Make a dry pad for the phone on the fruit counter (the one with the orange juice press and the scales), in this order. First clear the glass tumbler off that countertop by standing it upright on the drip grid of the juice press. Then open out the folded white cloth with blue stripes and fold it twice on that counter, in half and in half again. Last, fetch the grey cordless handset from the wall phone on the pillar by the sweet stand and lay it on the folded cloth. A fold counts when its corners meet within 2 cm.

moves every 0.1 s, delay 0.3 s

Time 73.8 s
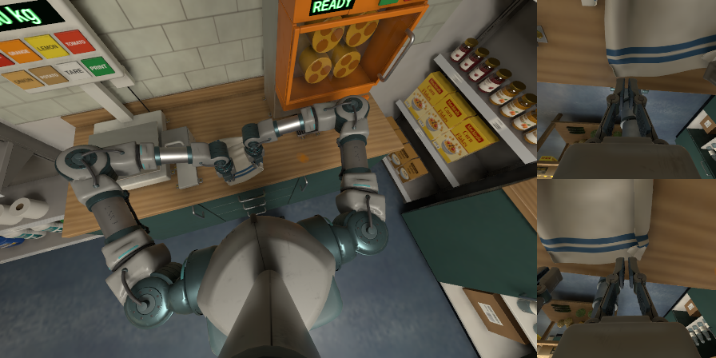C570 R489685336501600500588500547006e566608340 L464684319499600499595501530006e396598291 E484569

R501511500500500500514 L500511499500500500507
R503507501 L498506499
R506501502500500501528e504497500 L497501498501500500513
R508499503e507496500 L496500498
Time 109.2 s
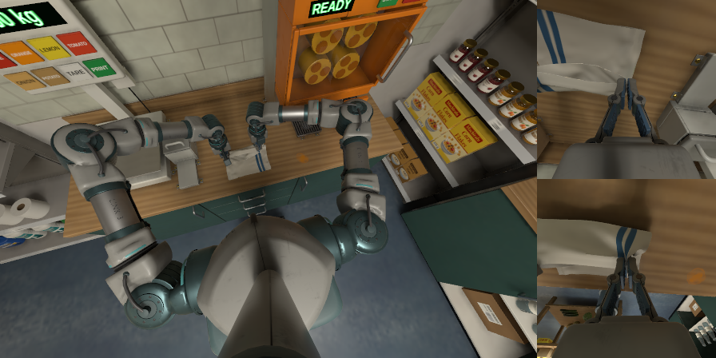C570 R494680355499600501592500539003e572611339 L458678341500600500408501461003e407582294 E484569

hold
hold
hold
R502502492500502499500 L500504491500501500500
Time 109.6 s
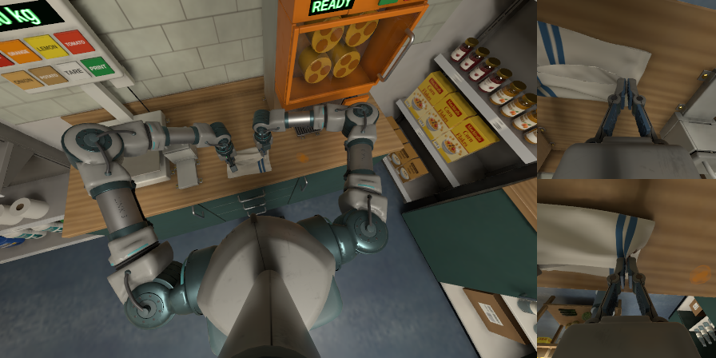C570 R498683351500600500592500539003e576612338 L462682338500600500408500461003e408584295 E484569

R503506484 L502508484500502501500
R504508481501502500500 L503509482500503501500e496509501
R504506483500503500500 L502508483e492513500
R502503490 L501505489500501500500e494511500
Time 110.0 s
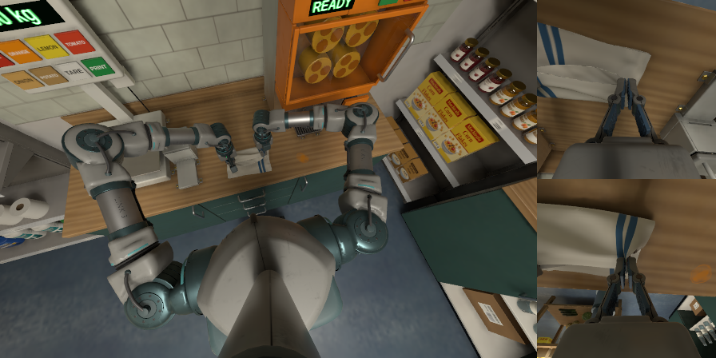C570 R498684350500600500592500538003e576613338 L462683336501600500408501461003e408584295 E484569

L500502495
R500499499
L499499499
R500499498 L499499498
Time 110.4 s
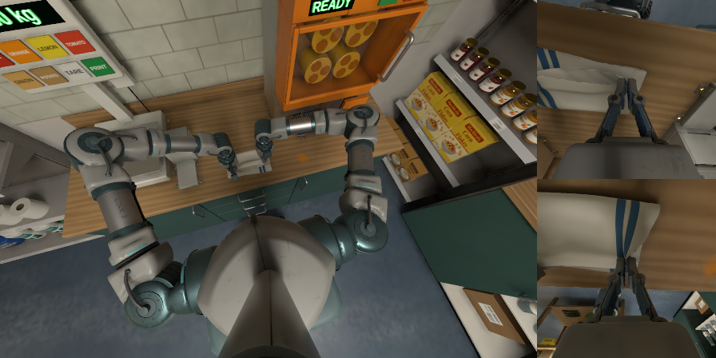C570 R500687344500600500593500535003e578614338 L464686330500600500407500464003e406587295 E484569

R499503494501502500500 L497502495500502500500
R498506490501503500500 L496505493500504500500
R497507489500504500500 L495507491500504500500
R497507489500504500500 L495507491500504500500
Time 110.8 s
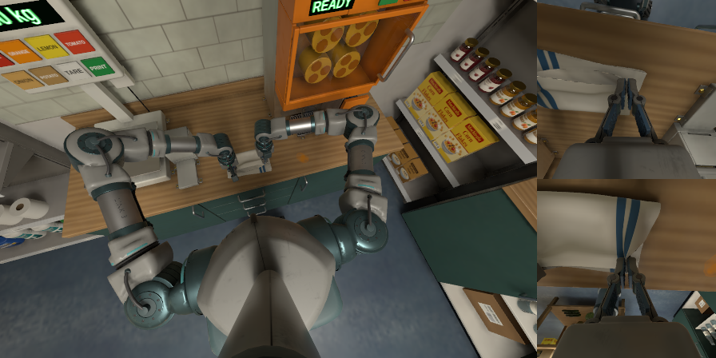C570 R499687343500600500594500535003e578614338 L464687330500600500407500464003e406588295 E484569

R496507489500504499500e494503501 L495507492500504500500
R496507490500504499500e492502501 L495506492500504500500e493510498
R496506492500504500500 L495505493500504500500e491515498
R496505492500503500500 L495505494500503500500e492514498
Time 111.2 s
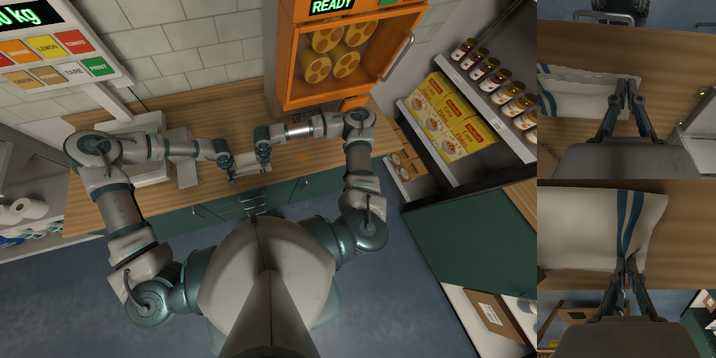C570 R498691339500600500596500529003e577617338 L462690327500600500404500470003e404589295 E484569

R498502495500502500500 L497502496500502500500e496508499
hold
hold
L500499499
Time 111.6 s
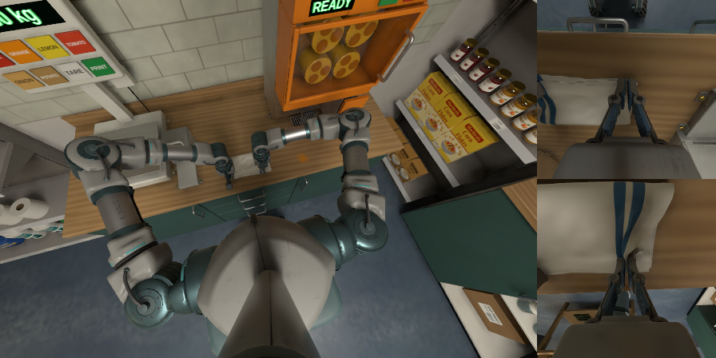C570 R497694336500600500597500524003e574618338 L460693325501600500403500475003e401593294 E484569

hold
hold
R500497497 L500497497
R500496495 L500495495
R500497494 L499496494
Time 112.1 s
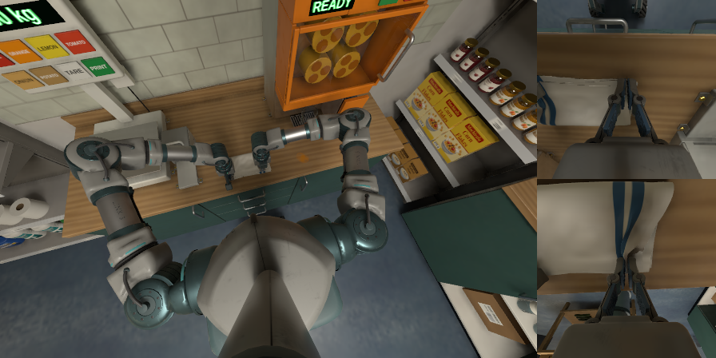C570 R497694336500600500597500524003e574618338 L460693325501600500403501476003e401594293 E484569

R500499494 L499499494
R500501496 L500501496
R501502498500500500510 L500502498500500501509
R503501500 L498501498
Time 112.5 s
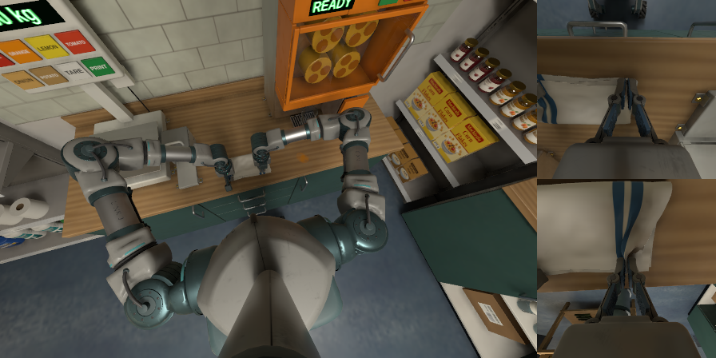C570 R497693334500600500597500524003e574618338 L460692323501600500403501476003e400593293 E484569

R505500500500500500518 L496499498500500500514
R505500500 L495498498
R505500501500500500511 L495499498500500500505
R506500501 L495499498
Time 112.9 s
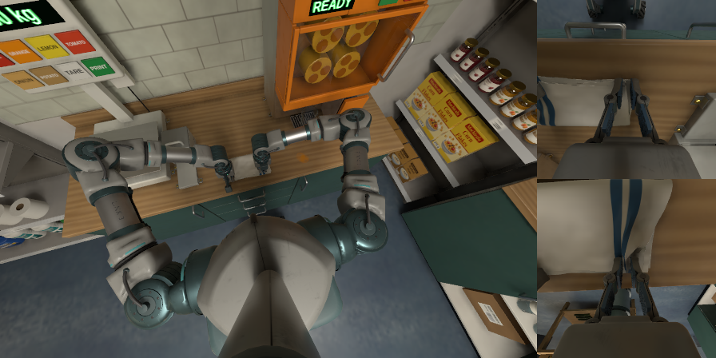C570 R497694334500600500597500524016e574618338 L459693322500600500403500476015e400593293 E484569

R506500501500500500513 L495499498
R506500500 L496499497
R506501500501500500512 L496498498e494506497
R507501500 L496498498e494507497
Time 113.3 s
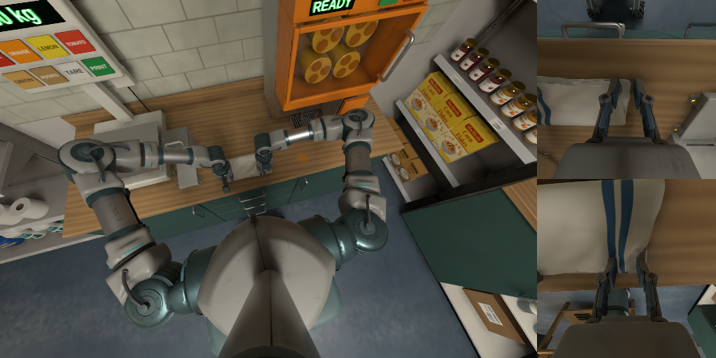C570 R499694335500600500597500524034e577618338 L457693322500600500403500476024e398593292 E484569

R506500500 L496499498
R503498500
R501495500 L500496499
R501486500 L500487499
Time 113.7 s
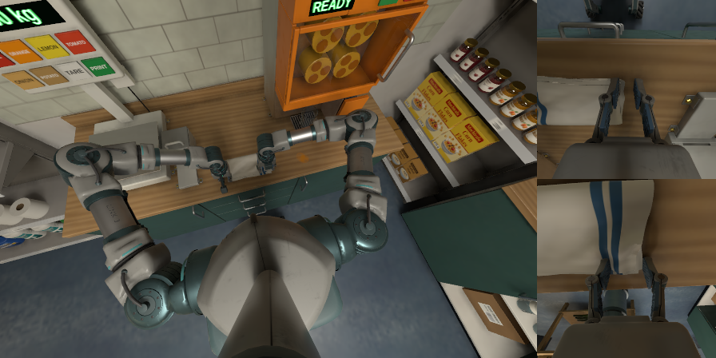C570 R502695335499600500597500524052e579618337 L455693321500600500403500476024e396595290 E484569

R501476500500500499497 L500477500500500500506
R501464502 L499465503
R502455506500500500494 L498456507500500500516
R504452510 L497453513
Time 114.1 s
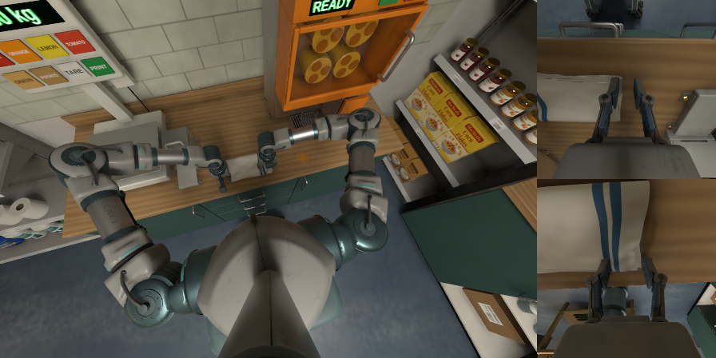C570 R503691335500600501597500524052e581617337 L455690321500600500403500476024e395593289 E484569

R505455513 L496456516500500500520
R504465511e504481498 L496465514e502485495
R503475508 L497475510
R502486503 L499486505
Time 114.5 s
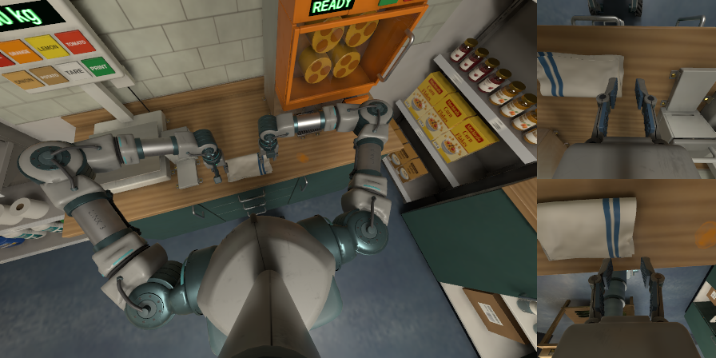C570 R504672339500600501597500524046e583608337 L454671326500600500403500476037e393585285 E484569

hold
R500499499500500500497
hold
hold
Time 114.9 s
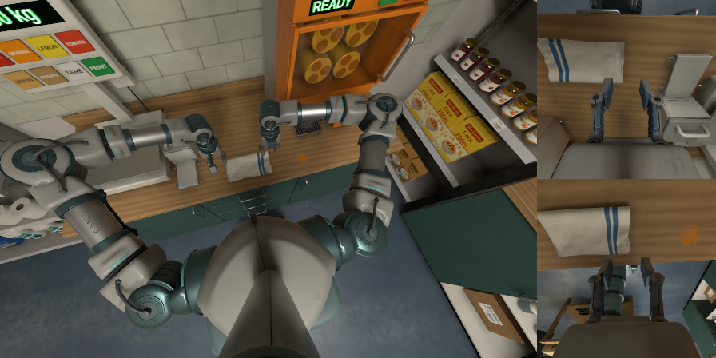C570 R505663342500600500597500524046e585602336 L453662329500600500403500476044e393580283 E484569

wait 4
R499499499 L499499499
hold
hold
hold
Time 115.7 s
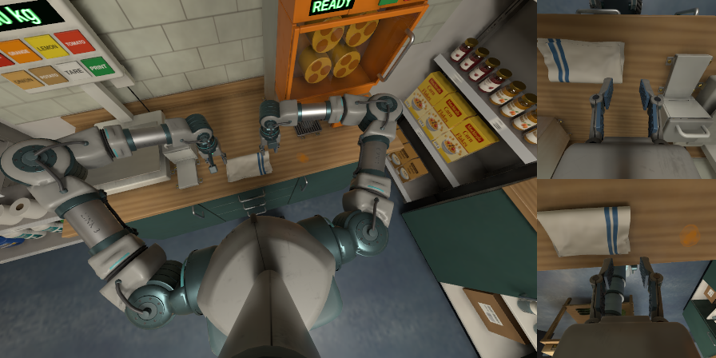C570 R505664342500600500597500524043e585602335 L453662329500600500403500476044e393580283 E484569

B497500500
B489500500
B477499500
B466499501
R501496494 L502497494 B456499501
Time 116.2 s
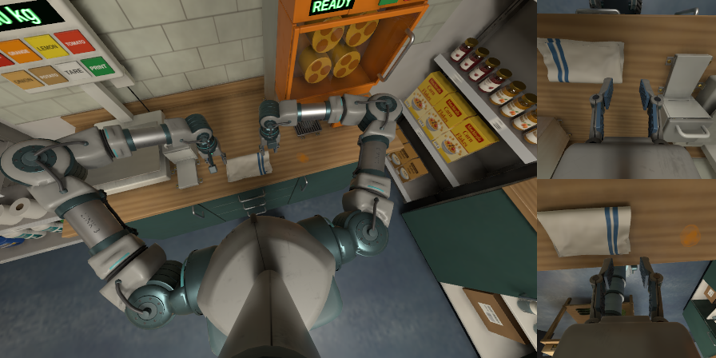C570 R505664342500600500597500524043e585602335 L452663329500600500403500476044e393580282 E484569

B447499501
R500498498 B440498501
B437498501
B436498501
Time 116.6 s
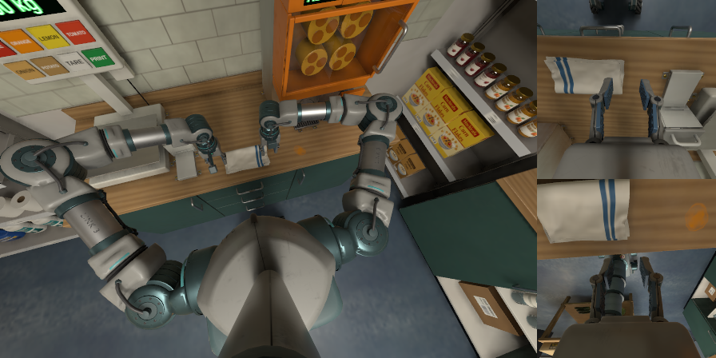C570 R505664342500600500597500524043e585602335 L453663329500600500403500476044e393580282 E484569

B436499501
B440499501
B446499501
B453499501
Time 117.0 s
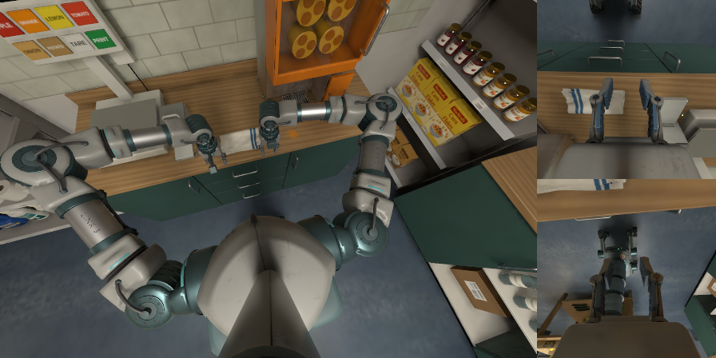C570 R505663342500600500597500524043e585602336 L453663329500600500403500476044e393580283 E484569

B462499501
B474499501
B487499500
hold
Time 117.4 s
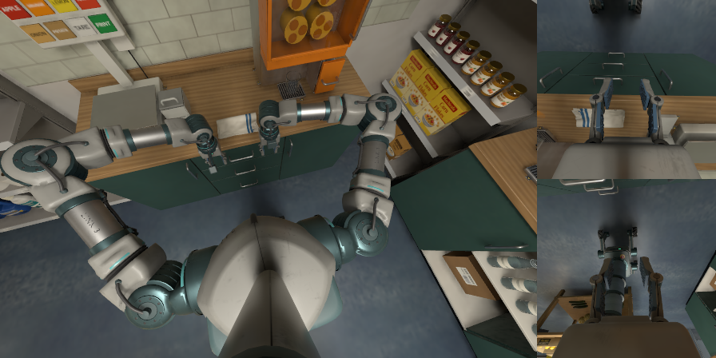C570 R504663343500600500597500524043e584602337 L452663330500600500403500476044e393580284 E484569

hold
hold
hold
hold
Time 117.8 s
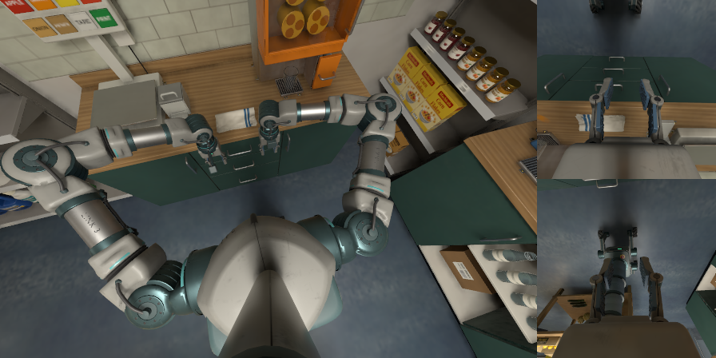C570 R504663343500600500597500524043e584602337 L452663330500600500403500476044e393580284 E484569

hold
hold
hold
hold
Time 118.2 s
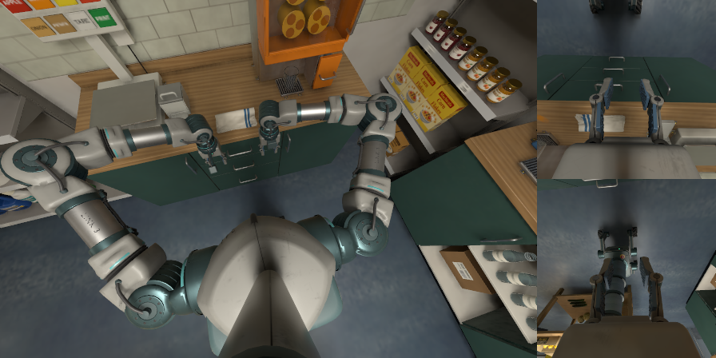C570 R505663342500600500597500524043e585602336 L452663330500600500403500476044e393580283 E484569

hold
E505498
E519492
E541482
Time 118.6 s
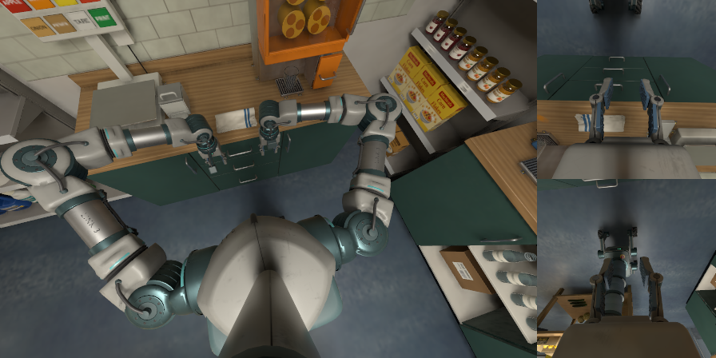C570 R505664342500600500597500524043e585602335 L452663329500600500403500476044e393580283 E484569

E567471
E593460
E617450
E637441
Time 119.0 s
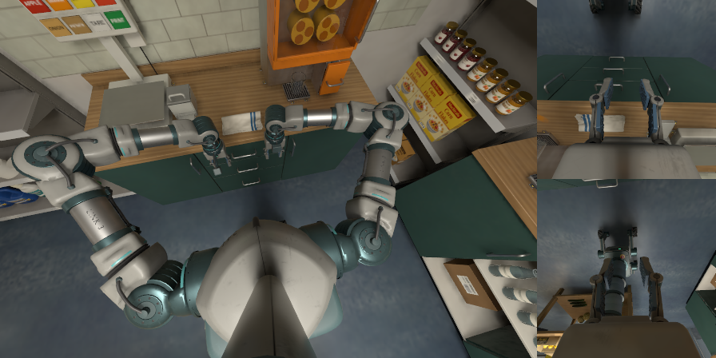C568 R512664341500600500599500517043e592602329 L459663332500600500402500483044e397580290 E488567

E653434
E666429
E673426
E676424
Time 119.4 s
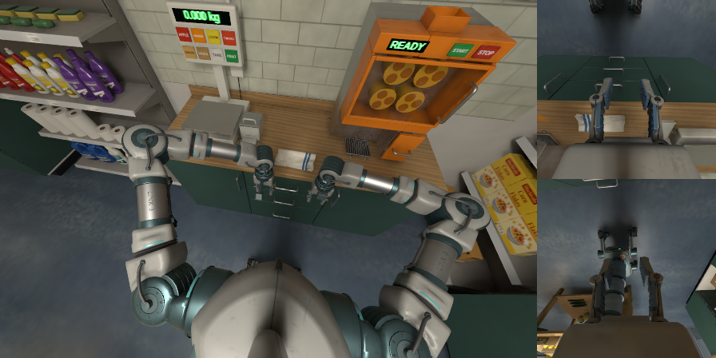C557 R561668322500600500596500471043e626607276 L509667338500600500404500529044e434584328 E515556

E673425
E665429
E653434
E636442
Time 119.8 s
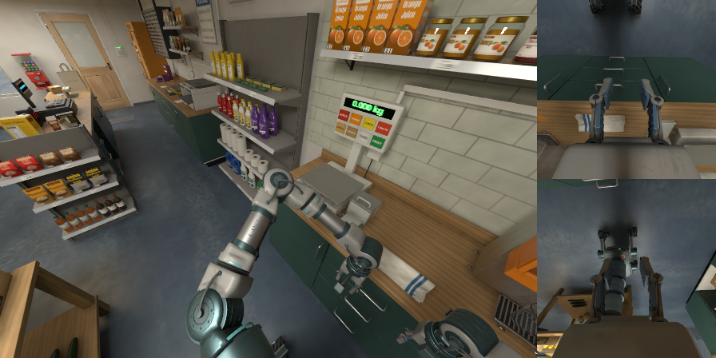C538 R610676255500600500551500414043e627614177 L583675301500600500449500586044e521592345 E557537

E616450
E591461
E565472
E537484
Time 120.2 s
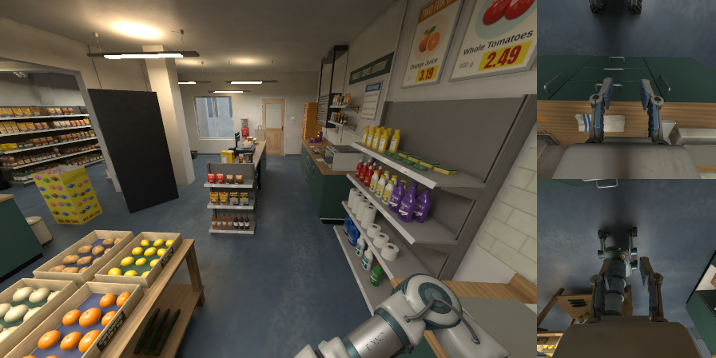C521 R606685179500600500485500401043e569623108 L614684232500600500515500599044e594601305 E597520

hold
hold
hold
hold
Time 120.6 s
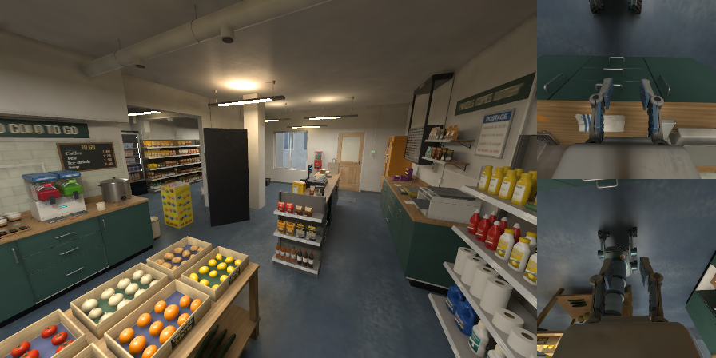C513 R587689148500600500453500412043e528627093 L612688196500600500547500588044e617605271 E616512

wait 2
E499500
E489502
E469505
E442508
E414512
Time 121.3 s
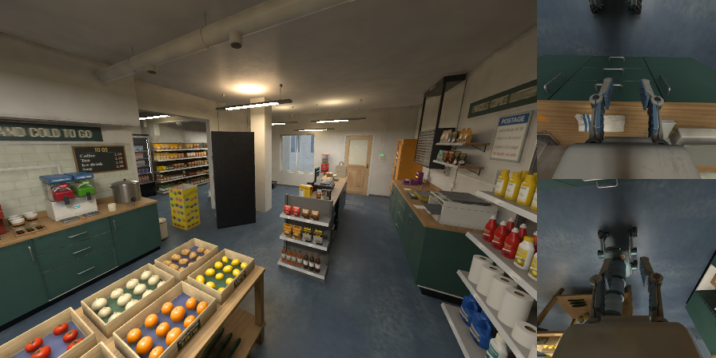C512 R585689147500600500452500412043e526627093 L611688194500600500548500588044e618605269 E617512

E388516
E366520
E349522
E337524
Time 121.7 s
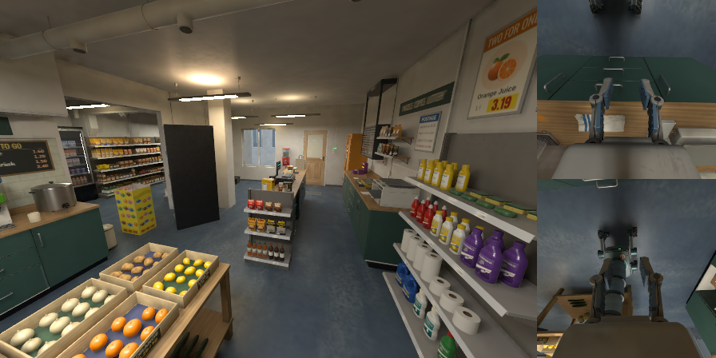C514 R602688170500600500476500403043e559626103 L615687222500600500524500597044e601604297 E602514

E330525
E330525
E335524
E347522
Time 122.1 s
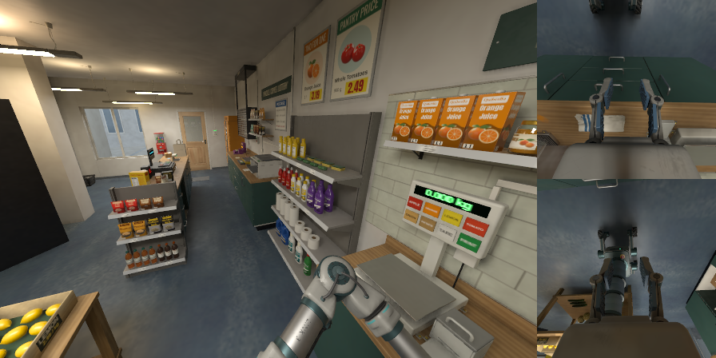C520 R613685241500600500541500409043e621623161 L591684290500600500459500591044e535601340 E564519

E363520
E385517
E410513
E439508
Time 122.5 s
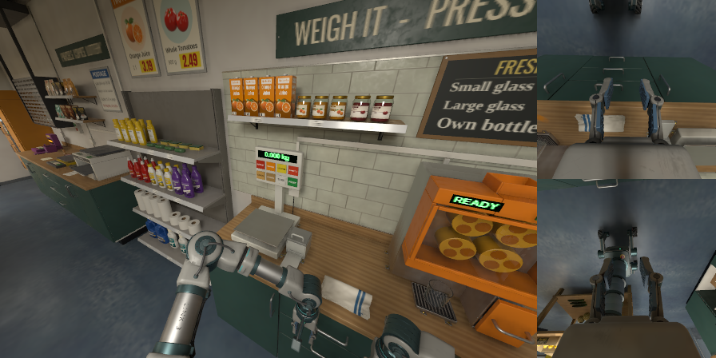C526 R574682307500600500590500457043e632620252 L526681330500600500410500543044e450598332 E524525

hold
hold
hold
hold
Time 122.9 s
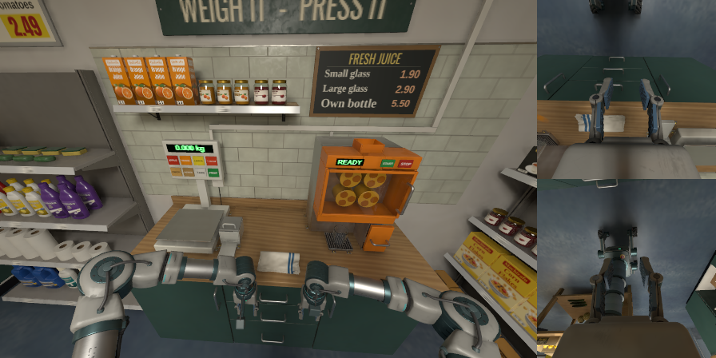C529 R537680327500600500600500494043e612619297 L484680331500600500400500506044e413597304 E502528

hold
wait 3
L503499496499498498500
L508500492496495494500
L515501487493490490500
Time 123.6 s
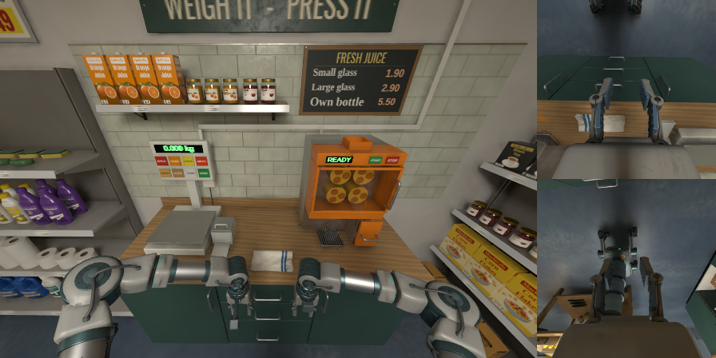C529 R534680328500600500600500497043e610619300 L481680330500600500400500503044e411597301 E500528

L522499483490485486500e495510501
L528496480487480482500e493511500
L534492479482475479500e490516500
L538485480478471477500e486521499
